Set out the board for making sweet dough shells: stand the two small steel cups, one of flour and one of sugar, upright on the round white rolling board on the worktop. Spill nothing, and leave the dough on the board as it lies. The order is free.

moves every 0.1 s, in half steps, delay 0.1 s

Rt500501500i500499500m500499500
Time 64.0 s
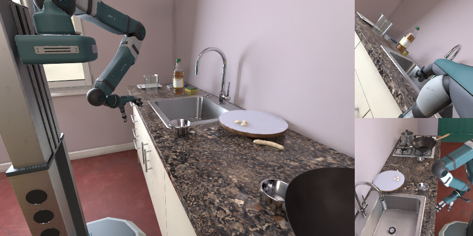C522 R444581480524588541553453570096t515488623i521606624m504606625e454485488

R507496497497500498500t500511501i500488501m500488500
R518492495492502495500t500512501i500486501
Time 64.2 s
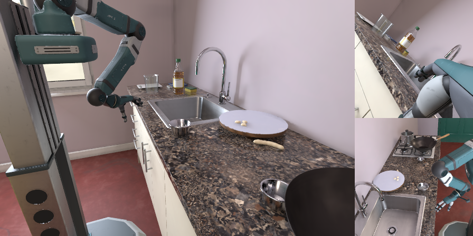C522 R444581480524588541553453571096t515489623i521604625m504605625e454485488

R537484491488508497500t500514501i500487500m500488500
R556476487488518504500t500512500i500488500m500488500
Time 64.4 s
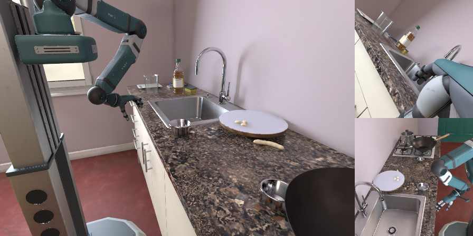C522 R446580479526589537553454572080t515499624i521593625m504595625e456483487

R571468479487526508500t500512500i500488500m500488500
R578464472488530511500t500512500i500488500m500488500
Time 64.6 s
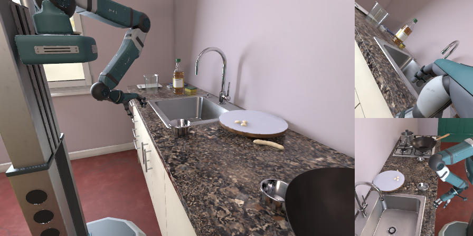C522 R453578478527591531559459569065t515507625i521585625m504588625e461477485

R580464469488530511500t500511500i500488500m500488500
R581462467488530514500t500510500i500488500m500488500
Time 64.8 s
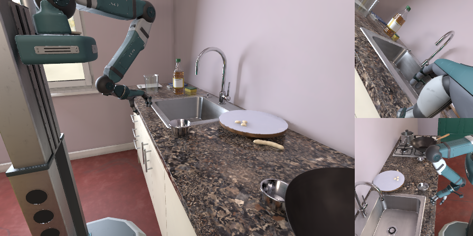C522 R463573474525594523570466563046t515515625i521576625m504578625e471462476

R579462463488528514500t500509500i500495500m500489500
R578462460488526514500t500508500i500496500m500495500
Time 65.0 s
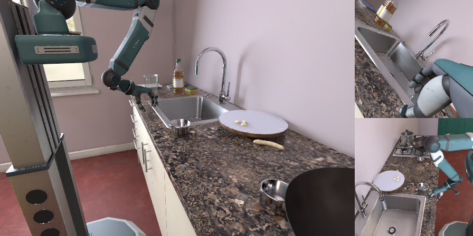C522 R469570471523595519576470558036t515520625i521570625m504572625e473457472

R573462457488526514500t500503500m500497500
R573462454489526517500
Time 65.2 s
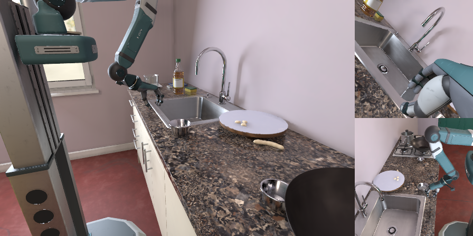C522 R476567467520597513582476552029t515524625i521569625m504569625e477445465

R569462449489526517500t500505499i500495499m500497499
R565462444491524518500t500501500i500499500m500499500
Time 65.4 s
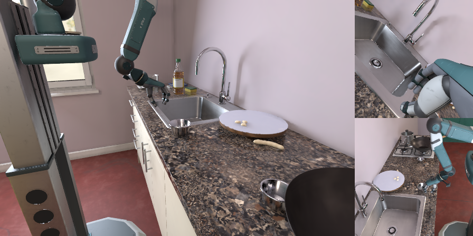C522 R483563462515599508588483544028t515525625i521568625m504568625e477435457

R559462438491524518500t500501500
R554462432494524517500
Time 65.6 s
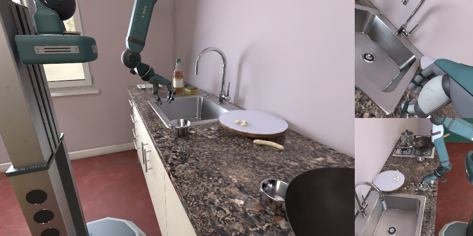C522 R489559456509600504592490537025t515527624i521566625m504567625e476425448

R544464429494524517500i500501500
R534468429494524517500
